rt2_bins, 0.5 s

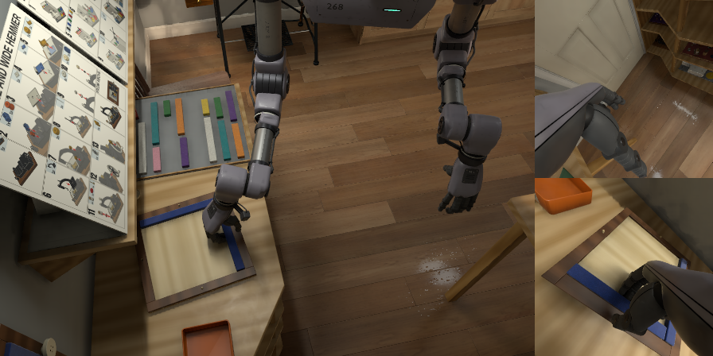R 402 -290 835, -14 31 -94, 47 -81 -34, 35, tips 15 23 124, 23 73 125, 5 73 126, -11 40 66, -27 37 59. L 224 299 915, -38 0 -92, -92 -1 38, 96, tips 15 12 123, 26 -105 124, 5 -106 125, -16 -106 122, -40 -102 103. Base. Camera 909 -80 1881, -56 -10 -82, -15 99 -3

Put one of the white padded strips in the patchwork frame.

0 132 119 138 128 128 128 169 128 128 128 128 128 128 128 128 128 128 128 128 128 128 128 128 128 128 128 128 128 0 128 128 128 128 128 128 128 128 128 128 128 128 128 128 128 128 128 128
